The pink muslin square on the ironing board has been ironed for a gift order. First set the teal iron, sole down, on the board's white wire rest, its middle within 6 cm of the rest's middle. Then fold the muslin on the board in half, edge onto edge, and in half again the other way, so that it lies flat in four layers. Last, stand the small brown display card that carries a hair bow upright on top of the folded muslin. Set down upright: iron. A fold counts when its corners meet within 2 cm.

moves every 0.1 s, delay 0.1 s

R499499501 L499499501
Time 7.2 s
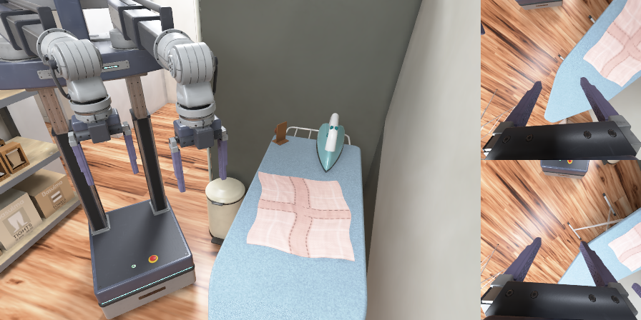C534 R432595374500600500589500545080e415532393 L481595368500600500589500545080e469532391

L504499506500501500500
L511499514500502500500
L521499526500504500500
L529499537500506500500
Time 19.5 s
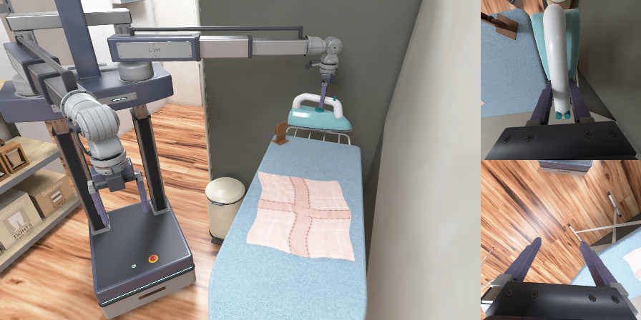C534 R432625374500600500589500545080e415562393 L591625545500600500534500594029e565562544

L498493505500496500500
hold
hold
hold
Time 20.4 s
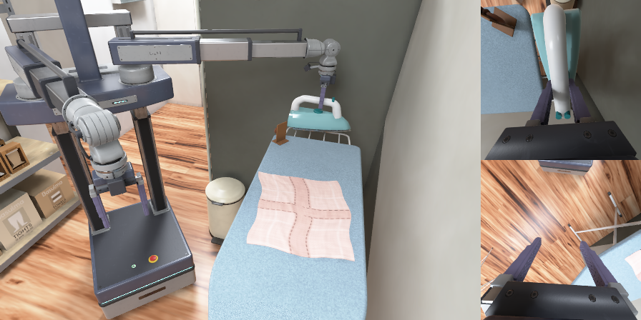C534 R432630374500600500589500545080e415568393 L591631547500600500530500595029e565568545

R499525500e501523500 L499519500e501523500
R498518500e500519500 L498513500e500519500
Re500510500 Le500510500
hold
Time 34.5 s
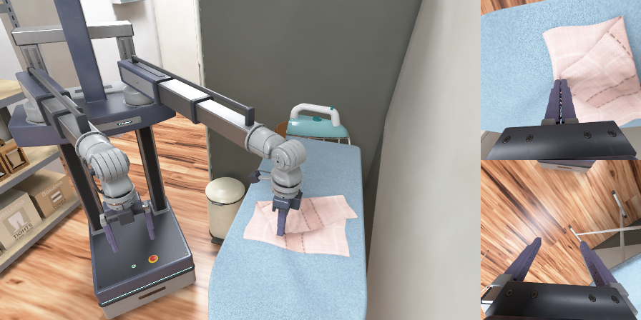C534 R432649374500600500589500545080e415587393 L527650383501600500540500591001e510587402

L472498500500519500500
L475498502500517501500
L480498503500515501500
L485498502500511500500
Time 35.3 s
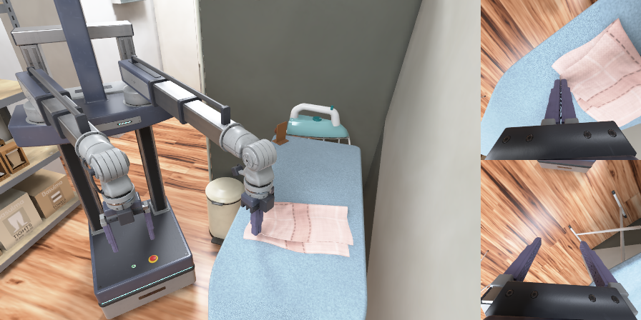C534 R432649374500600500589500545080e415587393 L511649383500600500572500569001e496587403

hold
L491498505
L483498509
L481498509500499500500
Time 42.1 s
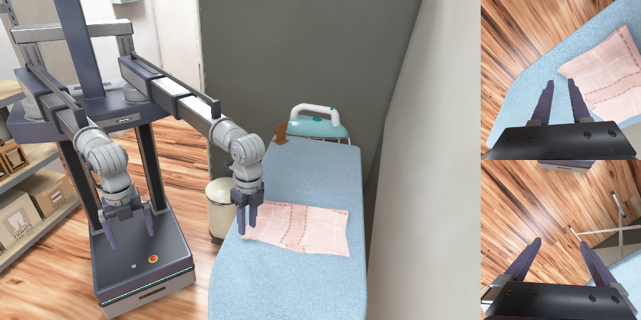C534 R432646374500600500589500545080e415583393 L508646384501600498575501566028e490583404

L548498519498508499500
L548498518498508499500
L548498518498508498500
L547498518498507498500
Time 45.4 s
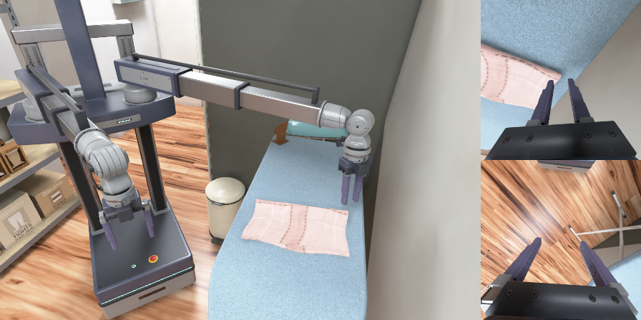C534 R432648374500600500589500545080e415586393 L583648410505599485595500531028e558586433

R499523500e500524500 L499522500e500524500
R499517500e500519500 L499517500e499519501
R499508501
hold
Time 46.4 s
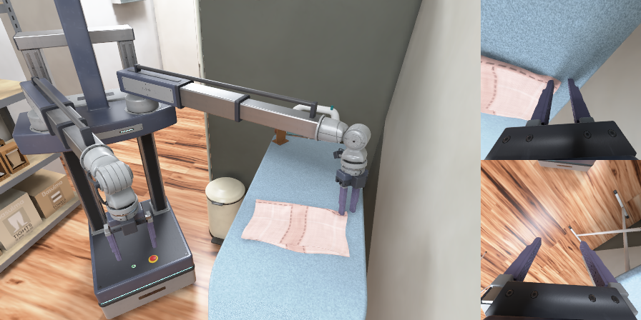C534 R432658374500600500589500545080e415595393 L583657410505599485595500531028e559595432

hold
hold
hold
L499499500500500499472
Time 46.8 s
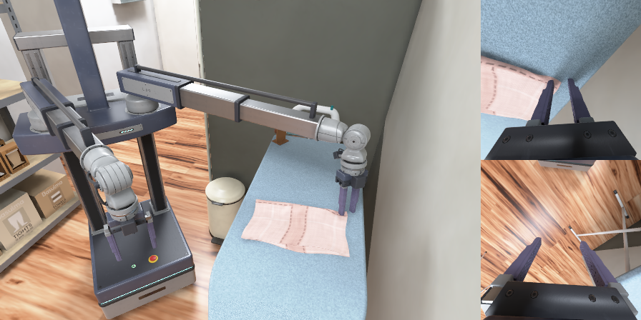C534 R431658374500600500589500545080e415596393 L583658410505599485595500531028e559596433

hold
hold
hold
hold
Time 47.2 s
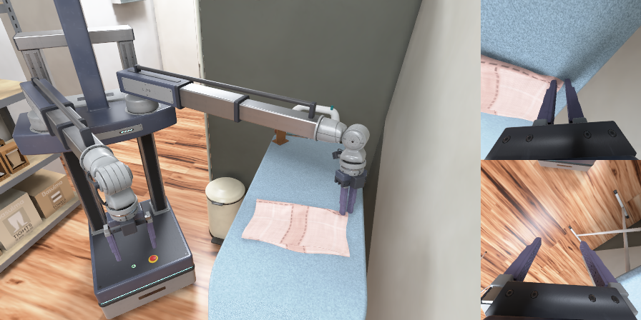C534 R431658374500600500589500545080e415596393 L582658410505599485595500531012e558596433

hold
hold
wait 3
R500497500 L502498502
R500492500e500493500 L502492502e501493501
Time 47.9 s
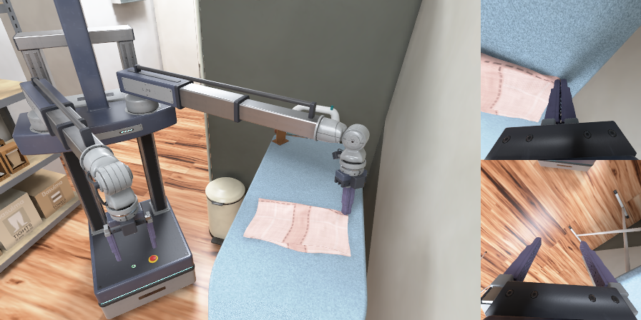C534 R431658374500600500589500545080e415596393 L582658410505599485595500531001e558596433

R500485500e500486500 L501485501e501486500
R499482500e500483500 L499481500e500483499
R498486500e500487500 L498485500e500487499
R499493500
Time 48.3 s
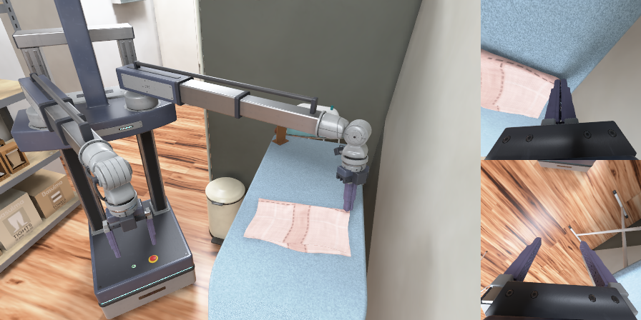C534 R432654374500600500589500545080e415591393 L583653410505599485595500531001e558591433

hold
hold
hold
hold
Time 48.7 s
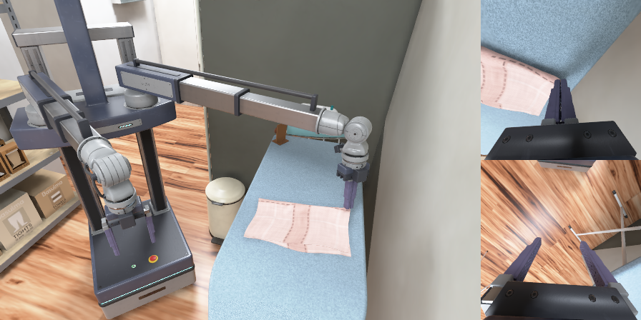C534 R432653374500600500589500545080e415590393 L583652410505599485595499531001e558590433

L491498498501500501500
L482499494502500501500
L471499490503500501500
L464499488503500501500
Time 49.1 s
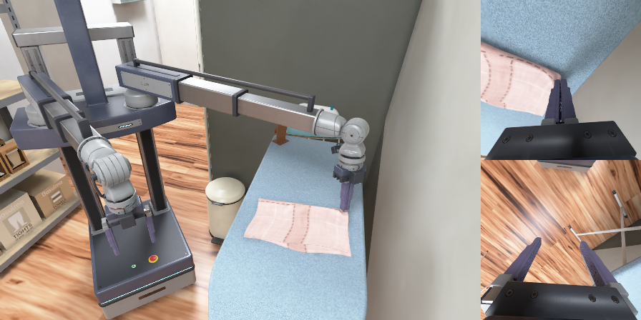C534 R432653374500600500589500545080e415590393 L578652408504599487595500531001e556590431

L459499486503500501500
L459499486504500501500
L459499486504500501500
L460499486504500501500
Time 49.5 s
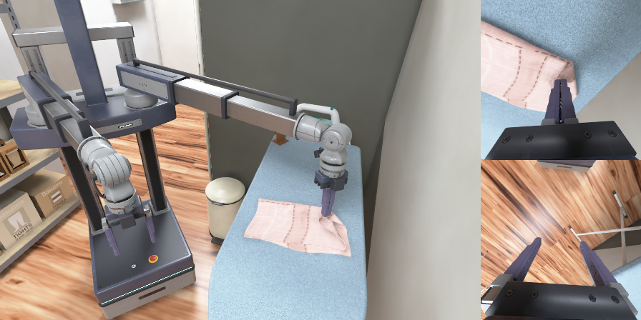C534 R432653374500600500589500545080e415590393 L560652402503600493595500531001e539590422

L459499486504501501500
L459499486504501501500
L459498488503503501500
L461498490503505502500
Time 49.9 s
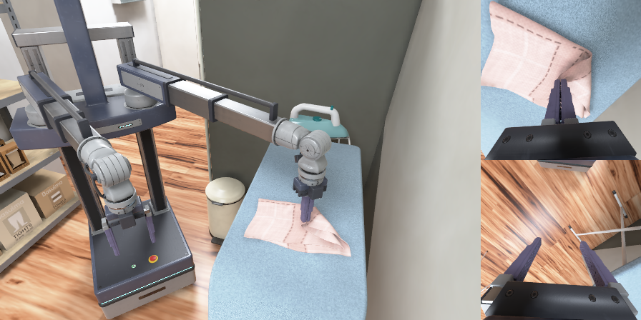C534 R432653374500600500589500545080e415590393 L546653397502600497596499529001e528590417

L468498495502511501500
L476499501501516501500
L482499506501519500500
L485499508500519500500
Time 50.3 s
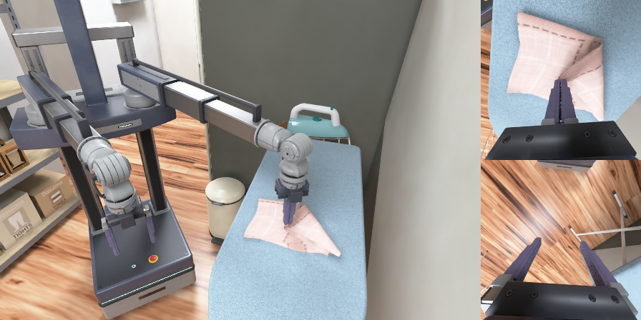C534 R432652374500600500589500545080e415590393 L534653396500600500599500513001e517590414

L486499509500520500500
L487499510500520500500
L487499511500519500500
L487499511500519500500
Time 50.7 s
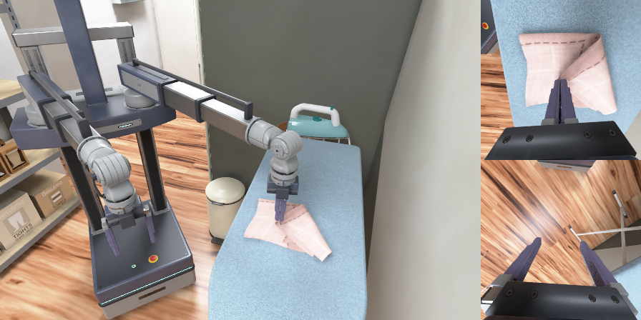C534 R432652374500600500589500545080e415590393 L528653400500600500598500481001e510590418

L487499512500519500500
L487499512500519500500
L487499514500519500500
L488499514500519500500
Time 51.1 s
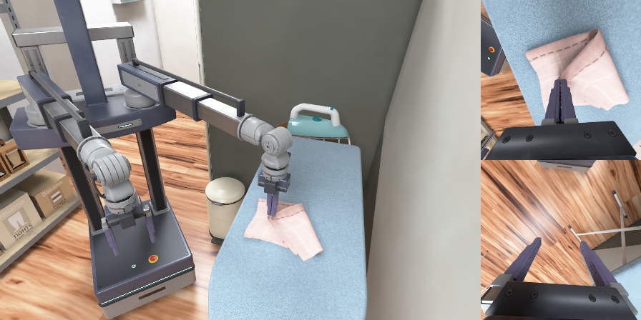C534 R432652374500600500589500545080e415590393 L523653404500600500591500458001e506590422

L488499515500519500500
L489499516500519500500
L489499517500519500500
L490499517500519500500
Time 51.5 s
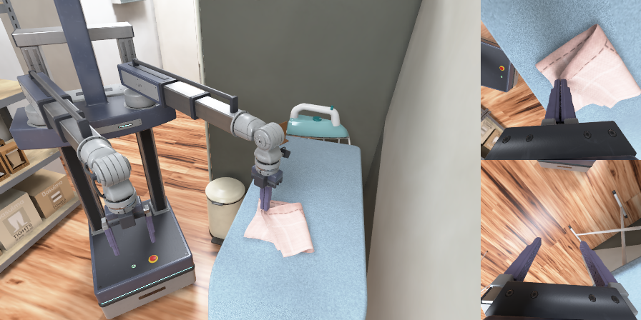C534 R432652374500600500589500545080e415590393 L519652411500600500576500435001e501590428

L491499515501517500500
L493499512501514500500
L495499509500511500500
L496499507500508500500
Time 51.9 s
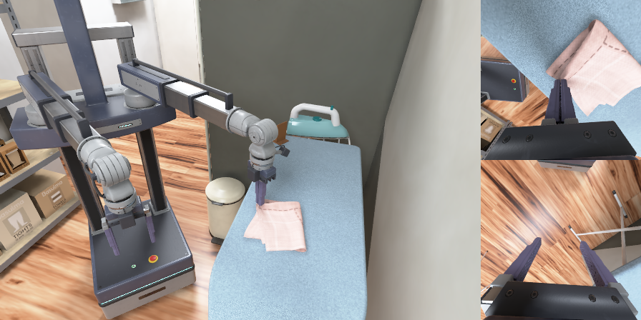C534 R432652374500600500589500545080e415590393 L516652416500600500560500420001e498590433

L498499504
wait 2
L499499500
hold
L496499504500501500500
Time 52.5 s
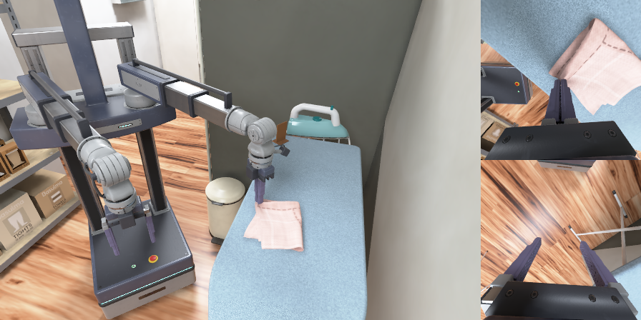C534 R432652374500600500589500545080e415590393 L515652418500600500556500417001e497590435

L490499510
L487499513500502500500
L489499511
L493499507
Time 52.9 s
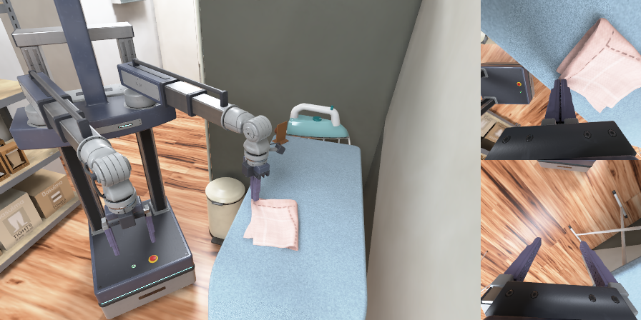C534 R432652374500600500589500545080e415590393 L512652421500600500554500416001e494590438

hold
hold
hold
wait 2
R499502500e499503500 L499502500e499503501
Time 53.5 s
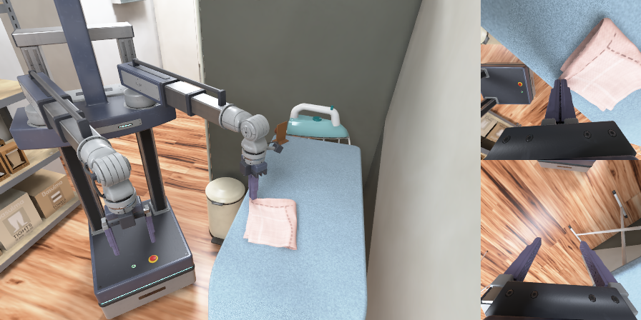C534 R432652374500600500589500545080e415590393 L511652422500600500554500416001e493590440

R499506500e499507500 L499506501e499507501
R499507500e500508500 L499506500e499508501
hold
L499499500
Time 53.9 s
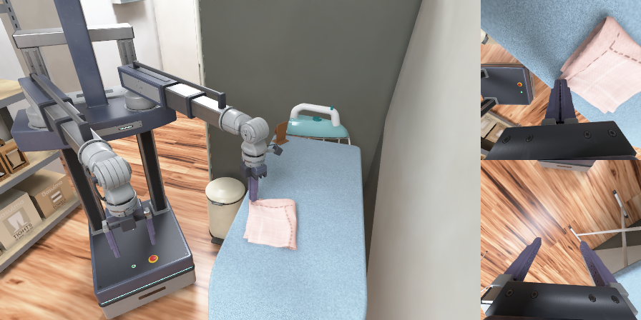C534 R432655374500600500589500545080e415592393 L511655422500600500554500416001e493592440

hold
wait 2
L500499500500500500527
hold
hold
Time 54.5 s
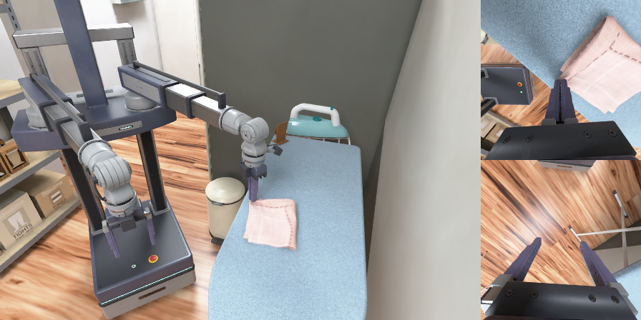C534 R432655374500600500589500545080e415592393 L511655422500600500554500416002e493592440

L499499501
hold
hold
hold
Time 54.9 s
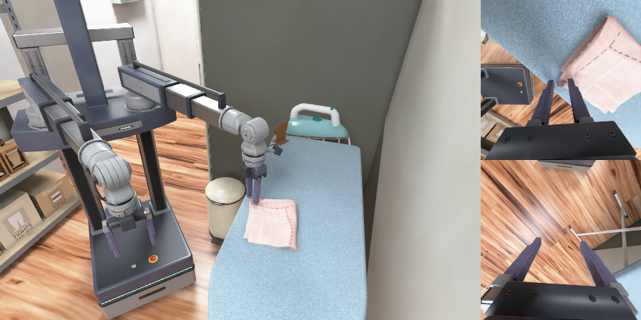C534 R432655374500600500589500545080e415592393 L511655423500600500554500416028e493592440

hold
R499498501 L499498500
R499493501e500495501 L499493500e499495501
R500487500e500488500 L499486500e499488501
R500482500e500483500 L500482500e500483501
R499484500e500486500 L500484500e500486501
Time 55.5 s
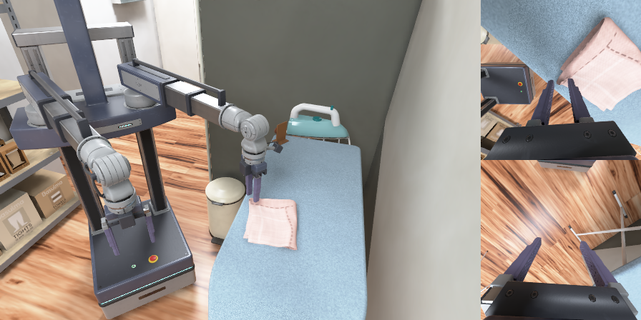C534 R432651374500600500589500545080e415590393 L511651423500600500554500416028e493590440

hold
hold
hold
hold
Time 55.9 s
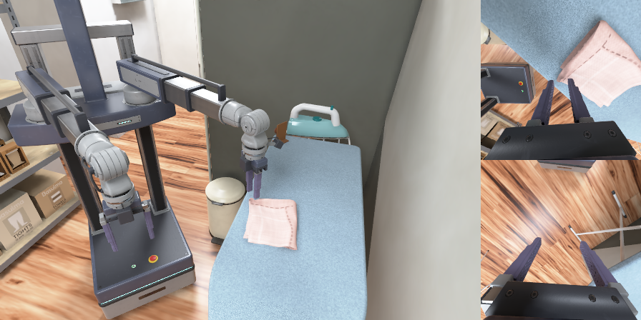C534 R432649374500600500589500545080e415586393 L511649422500600500554500416028e493586440

L499499499500500500497
L500499493500496500500
L501499486500492500500
L503499476500487499500
L505499469499482499490
